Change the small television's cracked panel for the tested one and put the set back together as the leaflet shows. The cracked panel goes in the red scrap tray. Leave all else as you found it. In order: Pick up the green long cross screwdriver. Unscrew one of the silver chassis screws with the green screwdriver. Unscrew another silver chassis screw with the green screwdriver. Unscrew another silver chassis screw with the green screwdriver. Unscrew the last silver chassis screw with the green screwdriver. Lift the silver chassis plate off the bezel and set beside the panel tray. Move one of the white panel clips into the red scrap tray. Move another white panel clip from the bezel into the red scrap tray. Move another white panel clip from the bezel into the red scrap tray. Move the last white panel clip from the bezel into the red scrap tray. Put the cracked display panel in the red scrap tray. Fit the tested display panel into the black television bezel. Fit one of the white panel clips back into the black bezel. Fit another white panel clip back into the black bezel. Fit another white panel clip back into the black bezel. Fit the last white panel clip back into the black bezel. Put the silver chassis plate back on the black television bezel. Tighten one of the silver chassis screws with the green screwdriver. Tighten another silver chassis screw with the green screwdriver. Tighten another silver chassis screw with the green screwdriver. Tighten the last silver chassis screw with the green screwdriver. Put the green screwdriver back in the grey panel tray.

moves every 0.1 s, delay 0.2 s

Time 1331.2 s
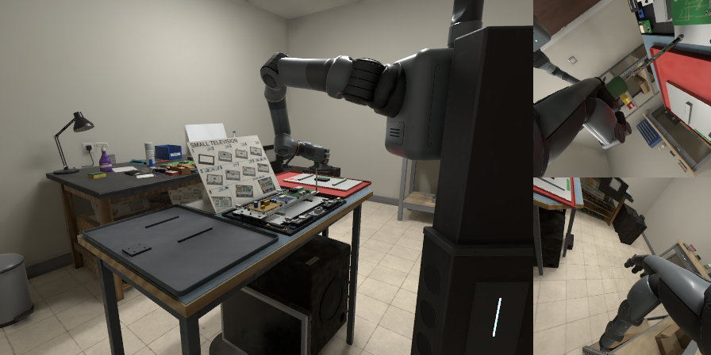C512 R744543535499600501481499598096t517474616i531621614m506622615r480622611e737458432 L564545570565517574428483567000t523465594i525456567m506461565r487462560e507464493

L504500494500513499500e513505512
L502500497500508500500
hold
hold
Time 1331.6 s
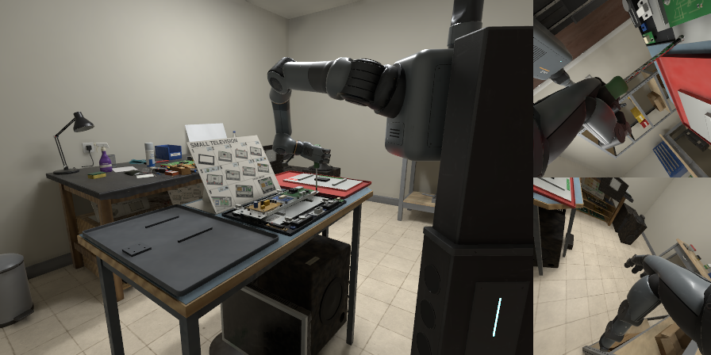C512 R744543535499600501481499598096t517474616i531621614m506622615r480622611e737458432 L566545567580517558445483582000t523465594i525456567m506461565r487462560e513467499

hold
L501498499501499501500
L503497500501498502500
L503495501500498501500
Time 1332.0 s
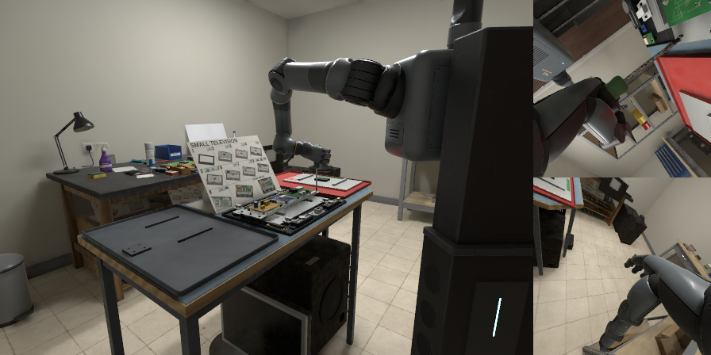C512 R744543535499600501481499598096t517474616i531621614m506622615r480622611e737459432 L566545566581517557446483582000t523465594i525456567m506461565r487462560e514467499

L501494502500497500500
L498495504500491501500
L495498505500485501500
L495499506500482500500
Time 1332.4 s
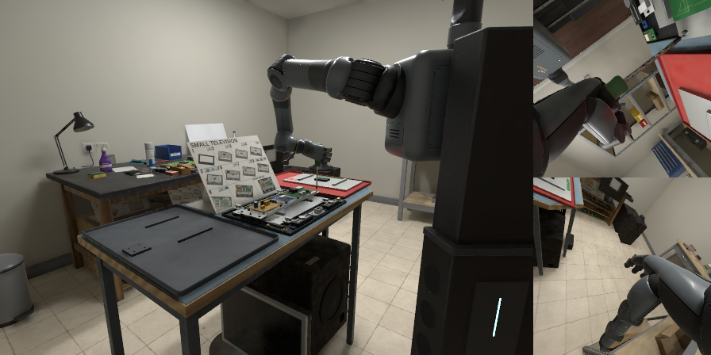C512 R744543536499600501481499598096t517474616i531621614m506622615r480622611e737459432 L567543567577517561442482579000t523465594i525456567m506461565r487462560e513465498

L494499506500482500500
L493499505500482500500
L493500505500481500500
L493499505500481500500
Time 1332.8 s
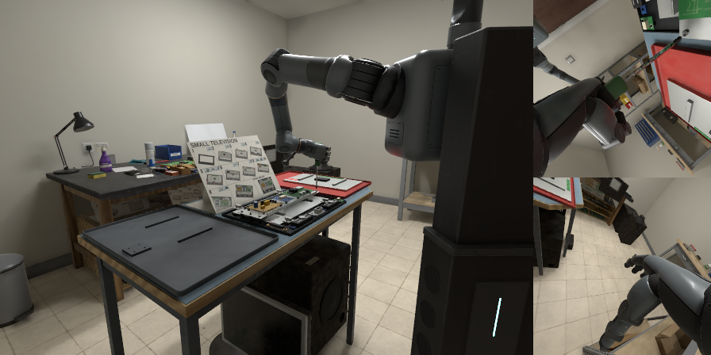C512 R744543535499600501481499598096t517474616i531621614m506622615r480622611e737459432 L564543571559518579423482561000t523465594i525456567m506461565r487462560e508461492

L493499504499482500500
L492499503500482500500e485505481
L492499503500482500500e484508480
L491499502500482500500e487508483
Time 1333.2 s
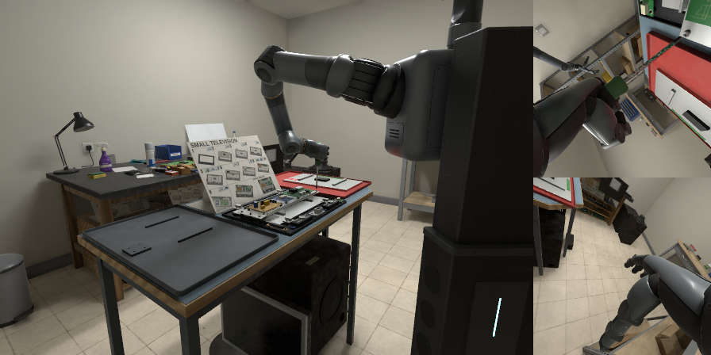C512 R744543535499600501481499598096t517474616i531621614m506622615r480622611e737459432 L559543573534518592409482537000t523465594i525456567m506461565r487462560e503460486

L491499502500482500500
L491500501500482500500
L491500501500482500500
L491500500500482500500
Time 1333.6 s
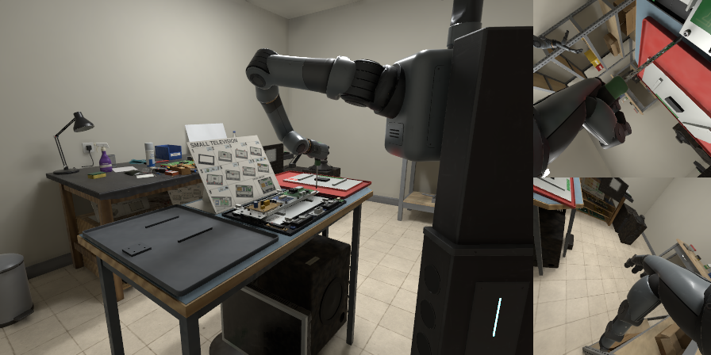C512 R744543535499600501481499598096t517474616i531621614m506622615r480622611e737459432 L554542575507518598402482510000t523465594i525456567m506461565r487462560e497464478

L491499500501482500500
L491499499501481500500
L491500498501481500500
L492501497501481500500e503503507
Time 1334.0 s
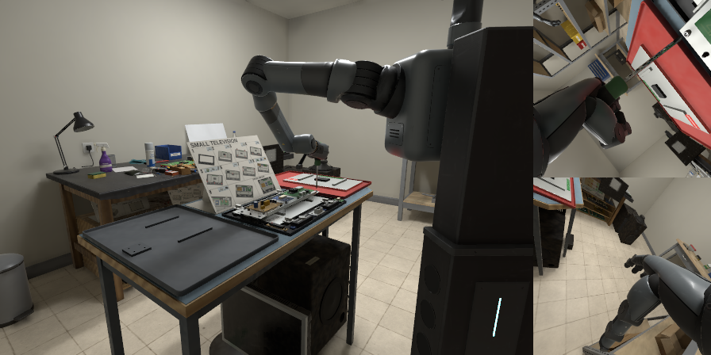C512 R744543535499600501481499598096t517474616i531621614m506622615r480622611e737459432 L549542575480518596403482483000t523465594i525456567m506461565r487462560e494470474

L492501497500481500500
L492500497500481500500
L492500496501482500500
L495500496501489501500
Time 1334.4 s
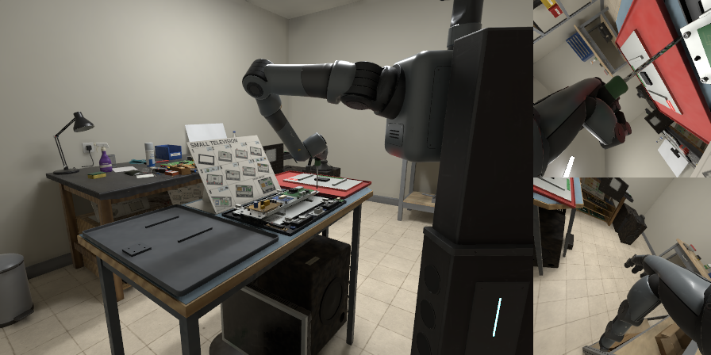C512 R744543535499600501481499598096t517474616i531621614m506622615r480622611e737459432 L545543573454518587411482457000t523465594i525456567m506461565r487461560e494472475

hold
hold
hold
L497499499500492499500
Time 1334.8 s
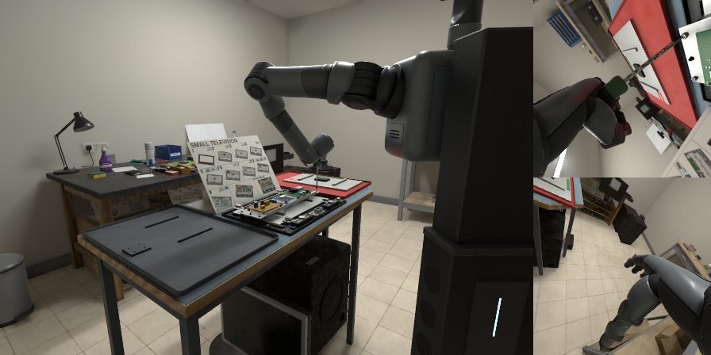C512 R744543535499600501481499598096t517474616i531621614m506622615r480622611e737459432 L543543572443518580418481446000t523465594i525456567m506461565r487461560e495473478

L493499497500484499500
L493500495500481500500
L493500494500481500500
L493500493500481500500
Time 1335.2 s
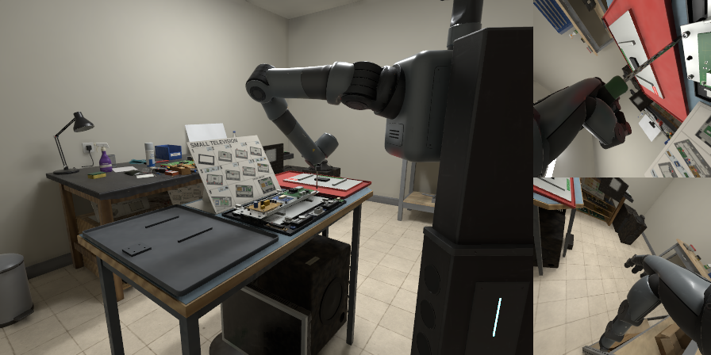C512 R744543535499600501481499598096t517474616i531621614m506622615r480622611e737459432 L540543570432518571427482434000t523465594i525456567m506461565r487461560e496474480

L494500492500481500500e513506518
L495500492500481500500
L496499492500481500500
L497500492500481501500
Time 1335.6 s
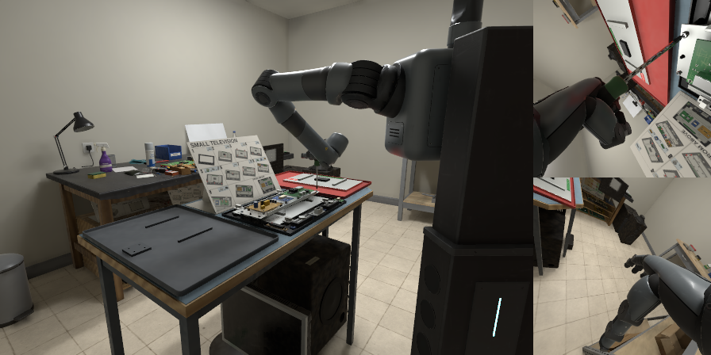C512 R744543536499600501481499598096t517474616i531621614m506622615r480622611e737458432 L537543566415518549448482417000t523465594i525456567m506461565r487461560e500478487

L497499492500481501500
L498499492500481500500
L498499492500481500500
L499499491500481500500e514509513
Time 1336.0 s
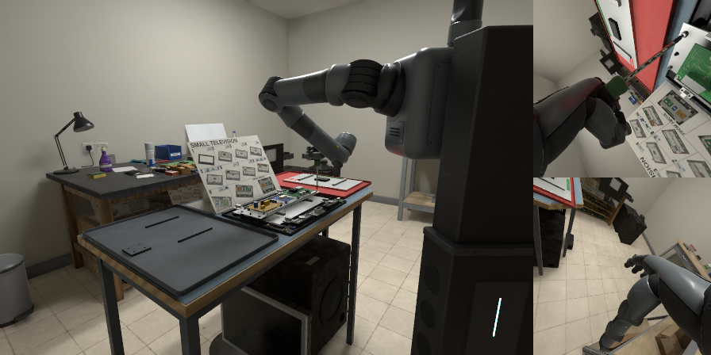C512 R744543536499600501481499598096t517474616i531621614m506622615r480622611e737458432 L535543562404517524473481405000t523465594i525456567m506462565r487461560e506482493

L499499491500481500500e514508512
L500499492501481500500e515506512
L501501492500482499500e524482521
Re500504498 L501501492500482499500e533463525
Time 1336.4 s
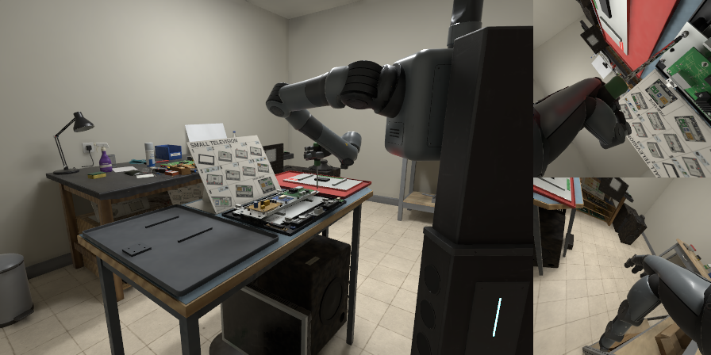C512 R744543536499600501481499598096t517474616i531621614m506622615r480622611e737458432 L534543557402517496501481402000t523465594i525456567m506462565r487461560e511486498

L501497492500481500500m500497500r500502499e536463522
L503497491500481500500m500495500r500503498e533472517
L503499491501481500500m500494501r500504497e530481513
L502500492501481499500r500503496e526487510
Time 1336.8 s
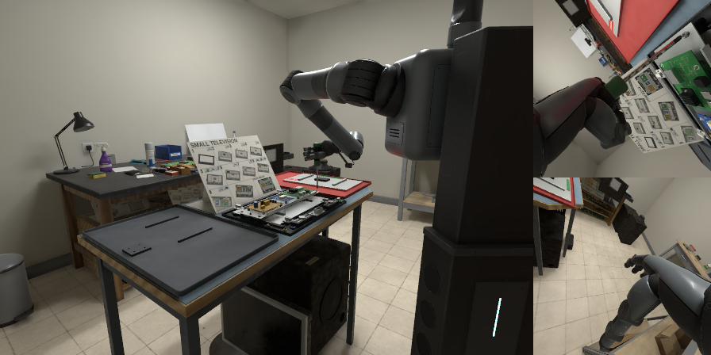C512 R744543536499600501481499598096t517474616i531621614m506622615r480622611e737459432 L535543552406517469528481406000t523465594i525456567m506461566r487462560e524475507

L502501492500482499500m500498497r500501496e523491508
L503501493500484499500m500500494r500499497e519494506
L504500495500487499500e515496504
L503500496500490499500m500504496r500497501e511497503
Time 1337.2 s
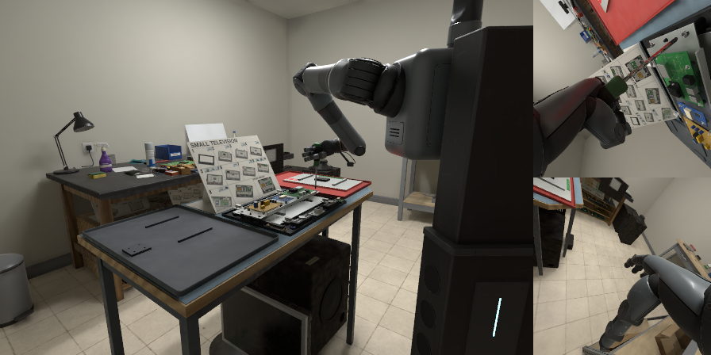C512 R744543536499600501481499598096t517474616i531621614m506622615r480622611e737458432 L537543547418517445552482417000t523465594i525456567m506457567r487465559e535469512

L503500497501493500500m500504495r500495502e509498502
L501500498501496500500m500504495r500494502e505499501
Lm500504494
Lm500503494
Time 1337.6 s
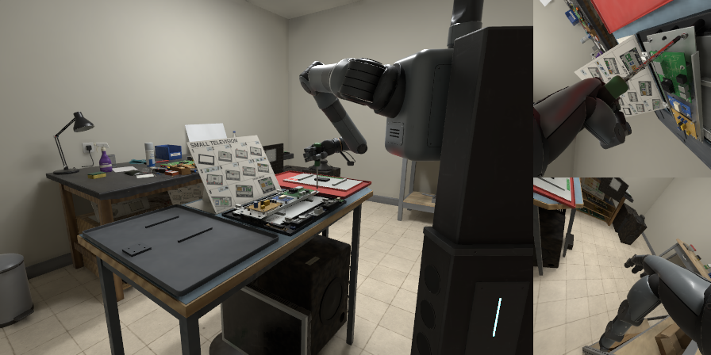C512 R744543535499600501481499598096t517474616i531621614m506622615r480622611e737459432 L538543545427517434563482425000t523465594i525456567m506459567r487463560e541468513

L500500500m500502493r500497499
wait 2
L500499500500500501500
L499498499500500503500e506497501
L499497499500500503500e510495502
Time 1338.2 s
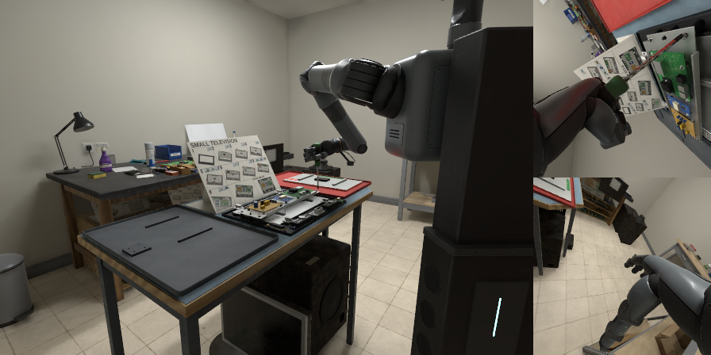C512 R744543535499600501481499598096t517474616i531621614m506622615r480622611e737459432 L538543545427518434564482425000t523464594i525456567m506460566r487462561e541468513

L501497500500500503500e509496502
Le506499501
Re500499501
L499500499
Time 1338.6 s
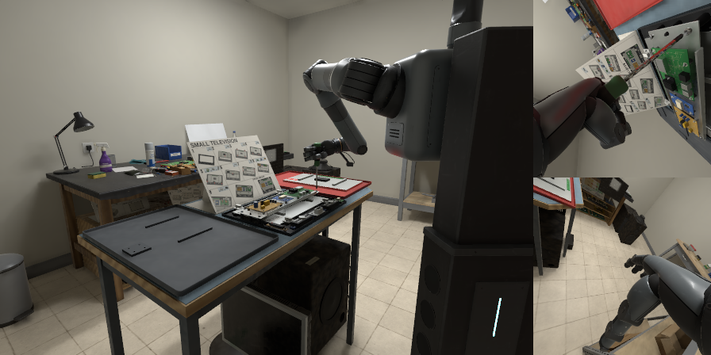C512 R744543535499600501481499598096t517474616i531621614m506622615r480622611e737459432 L538542545426514434564485425000t523464594i525456567m506460566r487462561e544466514

hold
hold
L499501500
L499503500e504498500
